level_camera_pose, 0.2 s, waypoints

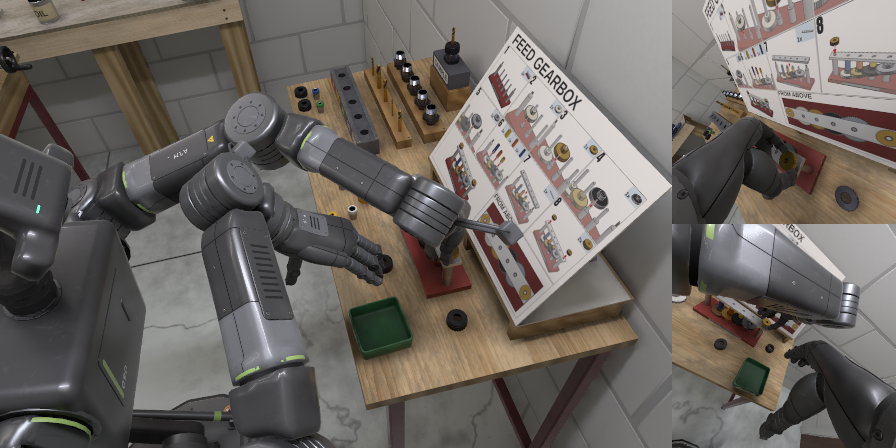R -64 571 422, 0 100 0, 99 0 14, 96, tips 15 -12 123, 21 106 124, 4 106 125, -13 107 122, -28 104 102. L 124 668 524, 0 100 0, -39 0 -92, 16, tips 15 -26 124, 15 -68 126, 6 -45 63, -10 -43 56, -22 -42 51. Base. Camera 782, -8 74 66, 99 10 0
R484643355500600500599500514096t500500500i500500500m500500500r500500500l500500500 L531667381500600500461500408016t500500500i500500500m500500500r500500500l500500500 B500500500

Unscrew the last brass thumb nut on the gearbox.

R484643356 L531667381500600500445500417018t500503500i500499499m500501500l501501500
